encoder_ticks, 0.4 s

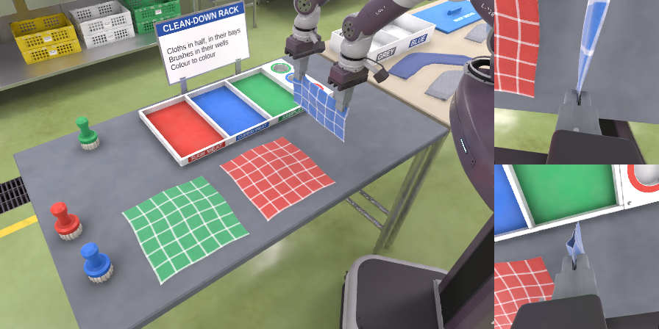R joints 11 47 12 77 0 44 33, 534 -282 168, 0 0 -100, -69 -72 0, 3. L joints -45 45 14 79 0 43 1, 397 -147 169, 0 0 -100, -70 -72 0, 2. Torso joints 780. Base. Camera 450 730 758, 17 -69 -70, -97 -24 1
2171,2582,2188,2924,2048,2547,2425,3,1539,2558,2204,2945,2048,2532,2055,2,780,0,0,2048

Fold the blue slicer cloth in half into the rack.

2172,2581,2188,2925,2048,2547,2424,4,1538,2558,2204,2945,2048,2532,2056,4,780,109,34,2023
